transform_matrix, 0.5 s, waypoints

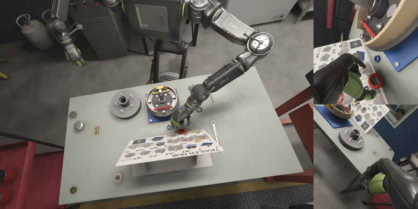R 323 -400 1014, 1 -1 -100, 76 65 0, 0, tips 15 46 122, 23 49 124, 5 47 121, -10 43 56, -22 42 51. L 522 253 915, 46 22 -86, -44 90 -1, 44, tips 15 -6 124, 15 -87 126, 6 -44 74, -10 -40 66, -21 -39 60. Base. Camera 762 289 1761, -35 -21 -91, -29 95 -11
right matrix: -0.647 0.763 0.009 0.323 0.763 0.647 -0.009 -0.400 -0.013 0.001 -1.000 1.014; gripper: 0.000; thumb: 0.015 0.046 0.122; index: 0.023 0.049 0.124; middle: 0.005 0.047 0.121; ring: -0.010 0.043 0.056; little: -0.022 0.042 0.051
left matrix: -0.770 -0.445 0.458 0.522 -0.389 0.896 0.215 0.253 -0.506 -0.013 -0.863 0.915; gripper: 0.044; thumb: 0.015 -0.006 0.124; index: 0.015 -0.087 0.126; middle: 0.006 -0.044 0.074; ring: -0.010 -0.040 0.066; little: -0.021 -0.039 0.060
base: 0.000 0.000 0.000

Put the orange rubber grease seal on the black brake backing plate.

right thumb: 0.023 0.087 0.092; index: 0.018 0.029 0.112; middle: 0.004 0.032 0.110; ring: -0.011 0.043 0.056
left matrix: -0.799 -0.473 0.371 0.541 -0.434 0.881 0.188 0.261 -0.415 -0.011 -0.910 0.877; thumb: 0.015 -0.006 0.125
